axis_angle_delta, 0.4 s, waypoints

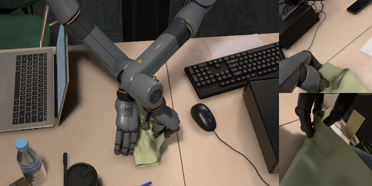R 633 -82 14, 4 -16 -99, 100 2 4, 96, tips 17 -12 122, 29 104 124, 6 107 125, -18 107 121. L 669 15 65, 1 -32 -95, 4 -95 32, 0, tips 13 -43 122, 24 -50 125, 6 -53 127, -13 -48 121. Camera 1333 -57 1202, -59 1 -81, 2 100 0

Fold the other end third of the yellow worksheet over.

right position: 0.0 0.0 -0.1; rotation: -0.06 -1.00 0.08 0.2; gripper: 9.6; thumb: 0.1 0.2 0.0; index: 0.0 0.4 -0.2; middle: 0.0 0.0 0.0; ring: 0.0 0.0 0.0
left position: 0.0 0.0 0.0; thumb: 0.8 -3.1 -1.6; index: -0.2 2.2 -1.1; middle: 0.0 1.5 -0.8; ring: 0.0 0.0 0.0
